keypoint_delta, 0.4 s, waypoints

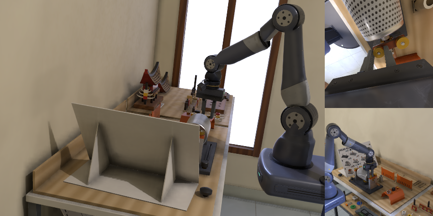R 237 470 1542, 0 100 0, -94 0 34, 27. Base. Camera 634, 3 28 96, 100 -9 0

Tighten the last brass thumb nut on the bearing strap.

R500501500472500479530500523 B500500500
